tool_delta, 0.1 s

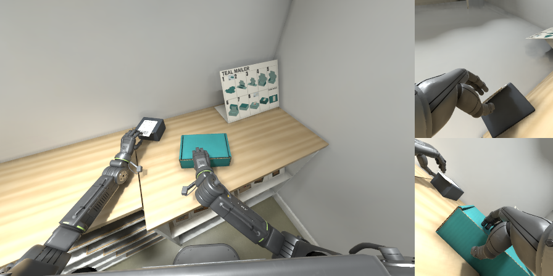R -45 516 332, -12 83 54, -19 -55 81, 48, tips 13 9 104, 17 70 105, 4 70 105, -11 70 102, -23 72 92. L -329 506 460, 13 44 89, -6 90 -43, 26, tips 13 -20 104, 18 -58 105, 3 -59 105, -11 -60 102, -23 -62 92. Base. Head -3 48. Camera 1444, 0 74 67, 100 0 0

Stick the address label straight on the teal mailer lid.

R501498503501500500485t499500500i500500500m500491499r500500500l500500500 L499497512500500500492t500499500i500501500m500501500r500500500l500501500 B500500500 E499500
